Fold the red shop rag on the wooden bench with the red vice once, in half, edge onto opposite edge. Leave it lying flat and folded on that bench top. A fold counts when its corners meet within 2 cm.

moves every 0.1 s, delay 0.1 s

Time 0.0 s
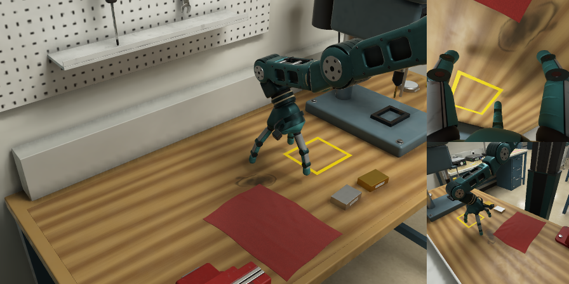C533 R545675511500600500439500579148t500416653i573542653m427542653e568592474

hold
R492495505501497503500t500506500i495497500m505497500
R480487512504493507500t500512500i490494500m510494500
R471483515505489510500t500511500i490494500m510494500
R468484513505486512500t500509500i491495500m509495500
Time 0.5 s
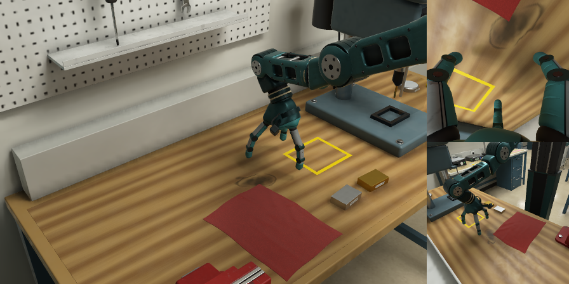C533 R540671515493600503434493575134t500425653i565538653m435538653e567591474

R466485510505483513500t500506500i491495500m509495500
R465487506505480514500t500505500i491495500m509495500
R465488502505477514500t500505500i491495500m509495500
R465490497505475513500t500507500i491495500m509495500
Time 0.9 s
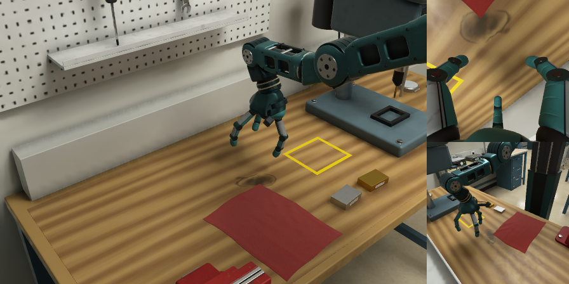C533 R525665518473596506420474554113t500433653i555532653m445532653e564590473

R465490493505473513500t500508500i491495500m509495500
R466491490506471513500t500508500i490494500m510494500
R469492486506469512500t500508500i490494500m510494500
R471493482507468511500t500508500i490494500m510494500
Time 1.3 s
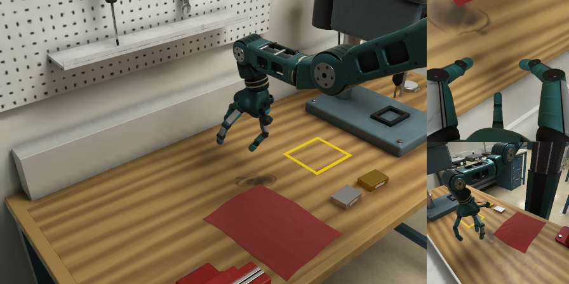C533 R510661515455589498412456515090t500442653i544525653m456525653e562593469

R474494479508466510500t500508500i490494500m510494500
R478495477508465509500t500508500i489494500m511494500
R482496477509464508500t500511500i489494500m511494500
R485497476510464507500t500512500i489493500m511493500
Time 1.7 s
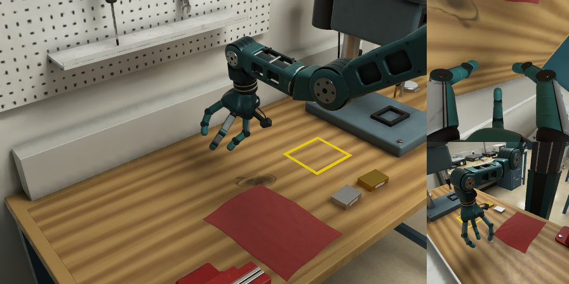C533 R499658506448584482423445467065t500452653i532519653m468519653e561598463

R488498476511464506500t500513500i495497500m505497500
R491499476512464504500t500513499i495497499m505497499
R495499478513465503500t500513499
R498500479514465502500t500508497i486492495m514492495
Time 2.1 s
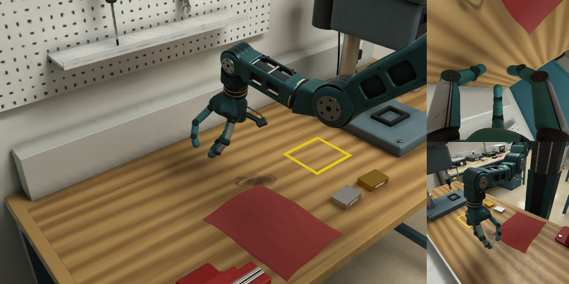C533 R494657495455584470456450425042t500468653i524514653m476514653e562604456

R501502481515466501500t500501500i499499500m502499500
R503503484515468500500t500502500i497498499m503498499
R505504486515469499500t500513496i489493494m511493494
R508505487515471498500t500500501i503502501m496502501
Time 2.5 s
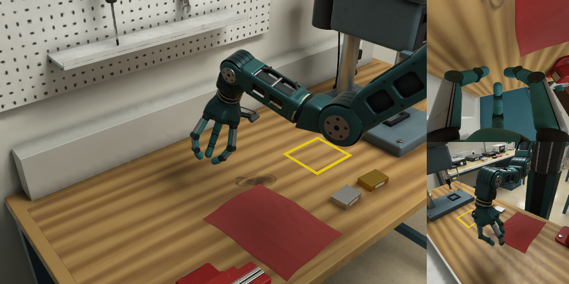C533 R495658488470591471499469405029t500474652i518511651m482511651e564610449

R509506488515473497500t500498501
R511507490515475496500t500494503
R512508491514476496500
R513510491513478496500
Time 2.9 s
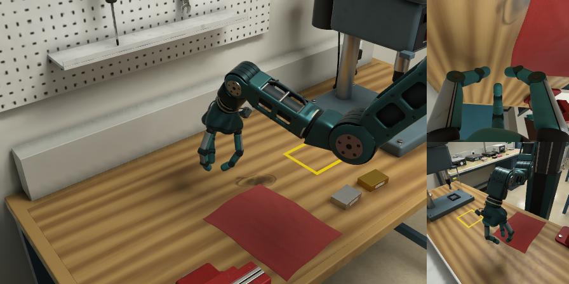C533 R500661483484597482536489407033t500475652i521512652m479512652e568616441

R515511491511481495500
R516512492510484495500
R518514491508486495500
R520517489506488494500
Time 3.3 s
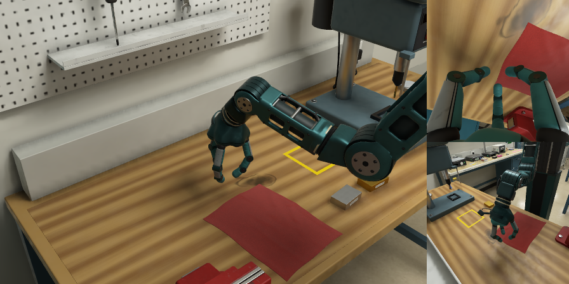C533 R507666480494600496559500419034t500475653i522512652m478513652e574621435

R516513492504492495500
R508506496
hold
hold
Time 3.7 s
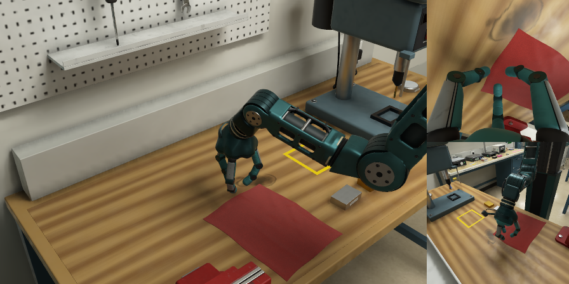C533 R512670477500600500567500426034t500475653i522512652m478513652e580624431

R499503501
R497515501500499500500
R495526501
R495525500499499500500
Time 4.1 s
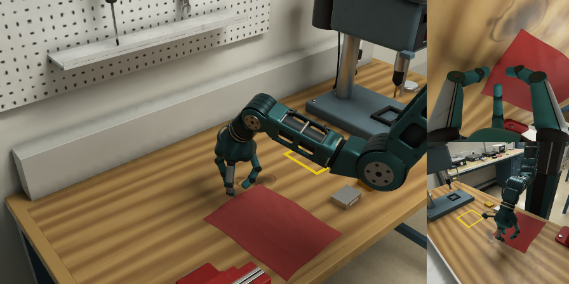C533 R511674478500600500567500426034t500475653i522512652m478513652e579624431

R496517500
R498509500
R500503500
hold
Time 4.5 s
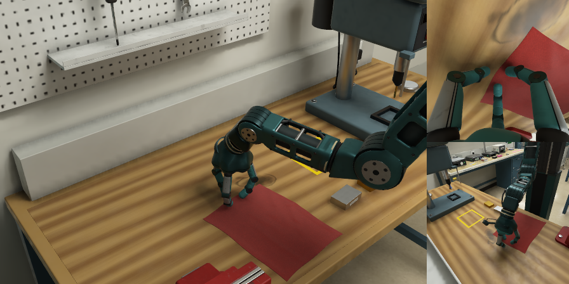C533 R510681478500600499568499426034t500475653i522512652m478513652e578623431

hold
hold
R500501500
R500503500
R500504500
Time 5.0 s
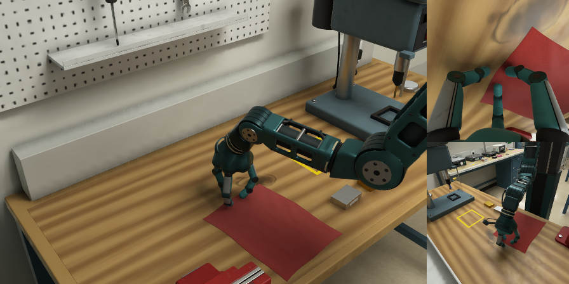C533 R510681478500600499568499426034t500475653i522512652m478513652e579623431

R500504500
hold
Rm500500501
Ri501501501
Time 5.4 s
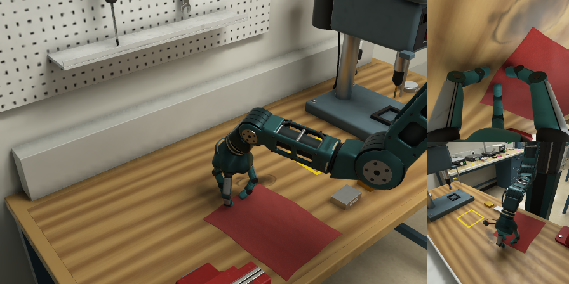C533 R510682478500600500568500426033t500475652i521512652m478513652e578623431

hold
Ri491495501m509495501
Ri488493499m512493498
Ri488493498m513493497
Ri486492495m514492495
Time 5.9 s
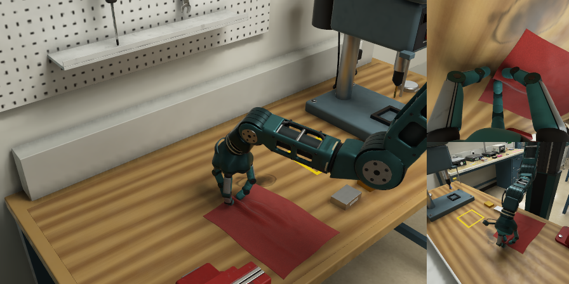C533 R510682478500600499568500426020t500475652i513507652m487508652e578623431

Ri489494496
hold
hold
Rm507496496
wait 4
R501498500505500504500
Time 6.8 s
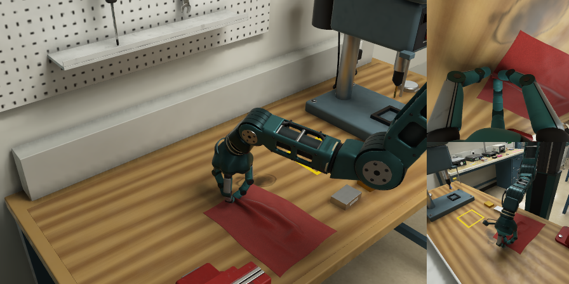C533 R510682478499600500568500426012t500476652i508505651m492505651e578623431

R502495499509500508500
R502492498511500510500
R502491498512500510500
R504491497512500511500
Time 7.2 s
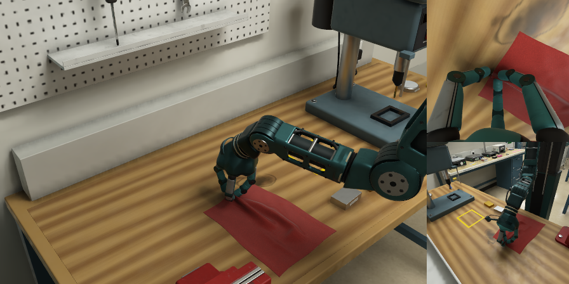C533 R510679478488599513567517427012t500475652i508505651m492505651e585626427

R505491495512500511500
R505492494512500511500
R505492494512500511500
R507493494511500511500
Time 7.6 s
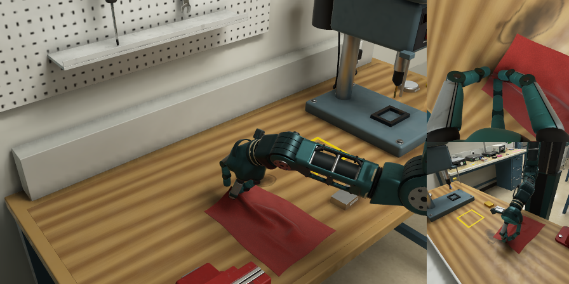C533 R511675476473592530562540433012t500475652i508505651m492505651e596629420

R508493492511500511500
R509493490512500511500
R510493489512500510500
R512493487511500510500
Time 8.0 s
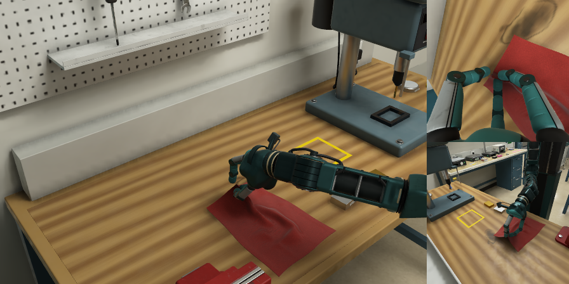C533 R515672473460580544554560441012t500475652i508505651m492505651e607630414

R512494487511500510500
R508496491507500507500
hold
hold
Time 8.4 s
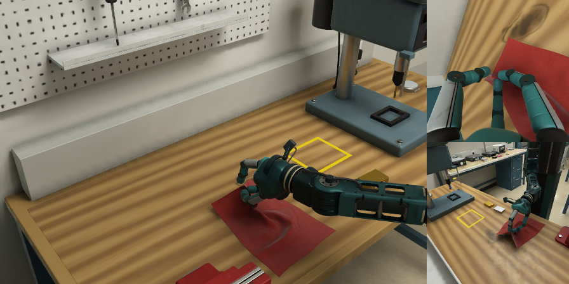C533 R518669469451569553547572450012t500475652i508505651m492505651e617629412

hold
hold
hold
hold
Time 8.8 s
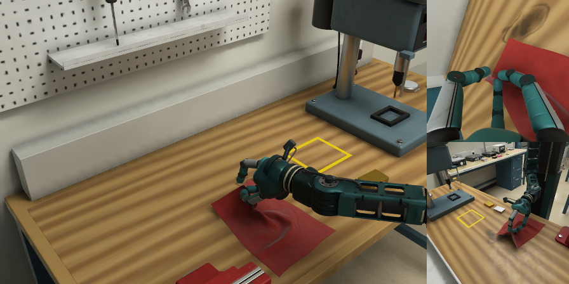C533 R518669469451569554547572449012t500475652i508505651m492505651e617629412

hold
hold
hold
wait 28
R510498490504500504500
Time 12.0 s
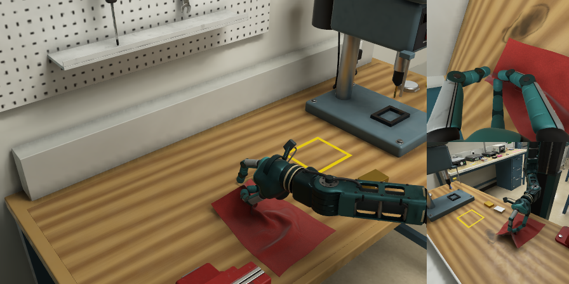C533 R518669469451569554547572449012t500475652i508505651m492505651e617629412

R519496480508501508500
R523496474508500508500
R522497475505500505500
R522500476503500503500
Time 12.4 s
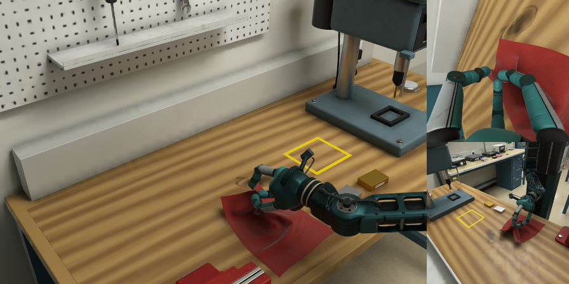C533 R525668461446559560540581456012t500475652i508505651m492505651e625628412

R520502478
R513502487
R505501496
hold
